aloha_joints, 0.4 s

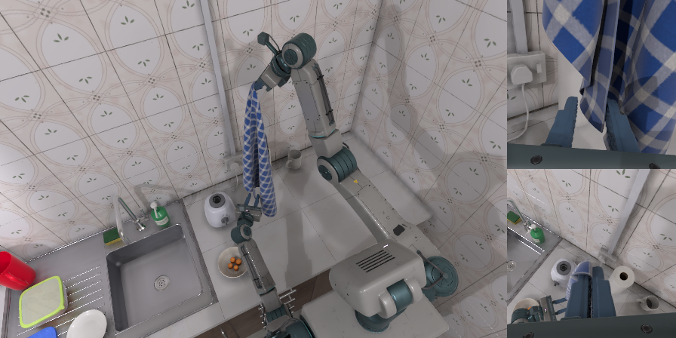R joints 111 -13 46 16 -113 -13, 723 -22 1682, 59 33 -73, 59 -80 11, 2. L joints 19 -10 99 41 -53 -45, 713 47 1104, 78 -61 -14, -61 -79 0, 28. Torso joints 857. Camera -10 277 2236, 60 -20 -77, -41 -91 -8
[0.334, -0.182, 1.736, 0.720, -0.925, -0.781, 0.26, 1.932, -0.221, 0.797, 0.284, -1.967, -0.229, 0.02, 0.857]

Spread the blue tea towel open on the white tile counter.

[0.340, -0.183, 1.721, 0.725, -0.915, -0.792, 0.00, 1.932, -0.221, 0.798, 0.285, -1.967, -0.227, 0.00, 0.857]
